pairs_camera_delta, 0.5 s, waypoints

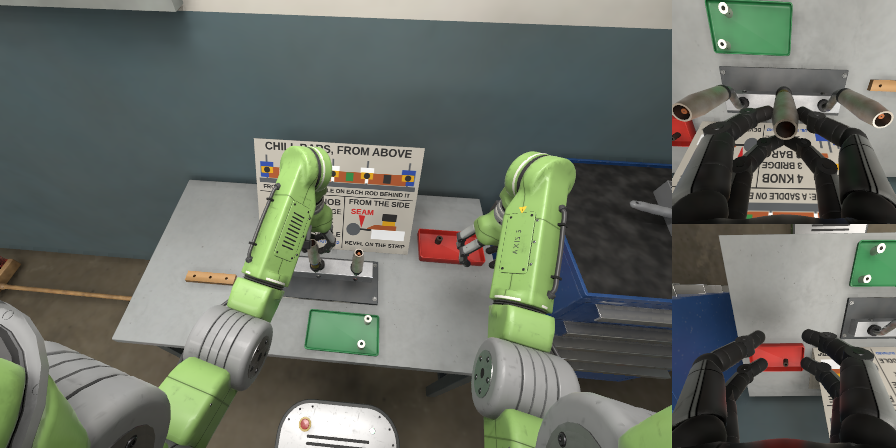R 324 72 700, 0 57 82, -100 -6 4, 40, tips 18 -28 147, 18 28 147, -18 28 146, -18 -28 146. L -54 46 755, 0 57 82, -100 -7 5, 23, tips 18 20 146, 18 -19 146, -18 -5 146, -18 5 146. Base. Head 5 55. Camera 1639, 0 -57 -82

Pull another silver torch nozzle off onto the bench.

R: position x=+0 y=+0 z=+0 rotation rx=+0.1 ry=+0.0 rz=+0.0 thumb thumb_x=+0 thumb_y=+0 thumb_z=+0 index index_x=+0 index_y=+0 index_z=+0 middle middle_x=+0 middle_y=+0 middle_z=+0 ring ring_x=+0 ring_y=+0 ring_z=+0 | L: position x=+0 y=-1 z=-2 rotation rx=-0.1 ry=+0.0 rz=+0.0 grip=-16 thumb thumb_x=+0 thumb_y=-29 thumb_z=-15 index index_x=+0 index_y=+39 index_z=-23 middle middle_x=+0 middle_y=+39 middle_z=-29 ring ring_x=+0 ring_y=-39 ring_z=-30 | base forward=+0 left=+0 turn_left=+0.0 | head pan=+0.1 tilt=+0.0
